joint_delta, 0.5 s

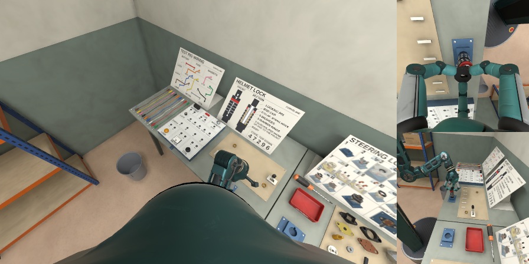R joints 24 -4 123 -30 -94 -136, 325 -165 103, -3 3 -100, -22 97 4, 27, tips 0 -22 136, 19 11 136, -19 11 135. Torso joints 749. Base. Camera 102 -2 833, 57 -1 -82, -2 -100 0

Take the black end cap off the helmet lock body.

R485476524485516519485t500511493i483491488m516491489 B500500500
